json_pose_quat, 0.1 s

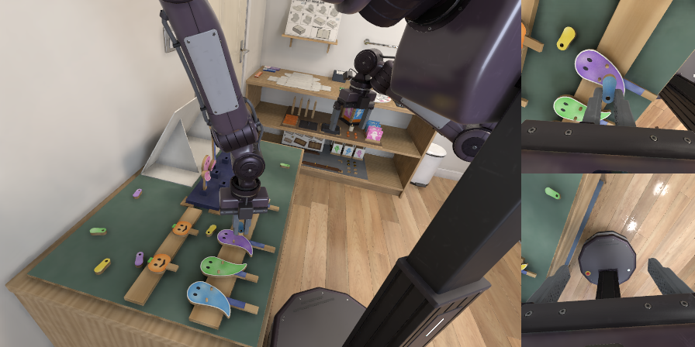R 375 -36 1039, 0 0 -100, 0 -100 0, 110. L 147 394 878, 0 0 -100, -16 -99 0, 15. Base. Camera -296 553 1383, 75 -33 -57, -33 -94 11
{"right": {"position": [0.375, -0.036, 1.039], "rotation": [0.001, 1.000, 0.000, -0.001], "gripper": 0.110}, "left": {"position": [0.147, 0.394, 0.878], "rotation": [0.001, 0.997, -0.081, -0.001], "gripper": 0.015}, "base": [0.000, 0.000, 0.000]}

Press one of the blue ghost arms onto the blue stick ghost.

{"right": {"rotation": [0.000, 1.000, 0.000, -0.001]}, "left": {"position": [0.109, 0.427, 0.875], "rotation": [0.002, 0.997, -0.076, 0.001], "gripper": 0.000}}
